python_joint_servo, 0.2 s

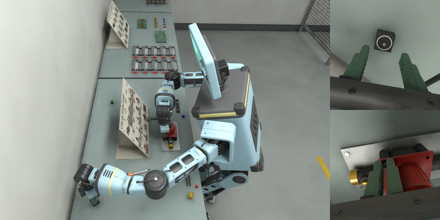R joints 103 -2 -87 100 -97 100 77, 342 79 65, -4 -8 -100, 43 -90 6, 7. L joints 104 60 -79 57 85 -89 52, 551 573 64, -1 0 -100, -82 57 1, 50. Torso joints 428. Base. Camera 88 1047 1260, 18 -69 -70, -95 -30 4
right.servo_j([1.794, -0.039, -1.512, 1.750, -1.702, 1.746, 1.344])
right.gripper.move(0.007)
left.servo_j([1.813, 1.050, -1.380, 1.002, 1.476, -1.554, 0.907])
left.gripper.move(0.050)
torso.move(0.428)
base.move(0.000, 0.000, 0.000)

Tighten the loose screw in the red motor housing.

right.servo_j([1.803, -0.052, -1.524, 1.728, -1.679, 1.753, 1.387])
right.gripper.move(0.023)
left.servo_j([1.811, 1.049, -1.381, 1.000, 1.477, -1.552, 0.905])
